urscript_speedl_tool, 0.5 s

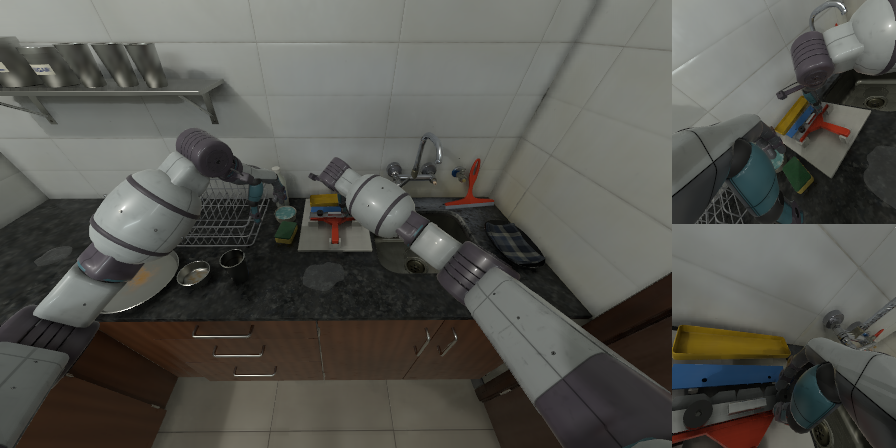R 52 569 711, 1 100 -1, 58 0 82, 18, tips 22 40 153, 33 78 154, 8 80 154. L -208 428 548, 0 100 0, -42 0 -91, 87, tips 22 -5 153, 30 -111 155, 6 -112 154. Base. Head 0 42. Camera 645, 0 67 74, 100 0 0

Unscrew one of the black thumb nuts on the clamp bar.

speedl(in_tool([-0.004, 0.000, 0.000, 0.00, 0.00, -1.52]), a=5) # right
rq_move(249) # right
set_thumb([0.000, 0.004, -0.001]) # right
set_index([-0.001, -0.003, 0.000]) # right
set_middle([0.000, 0.000, 0.000]) # right
speedl(in_tool([0.000, 0.000, 0.000, 0.00, 0.00, 0.00]), a=5) # left
rq_move(69) # left
set_thumb([0.000, 0.000, 0.000]) # left
set_index([0.000, 0.000, 0.000]) # left
set_middle([0.000, 0.000, 0.000]) # left
set_base([0.000, 0.000, 0.000])
set_head([0.00, 0.00])
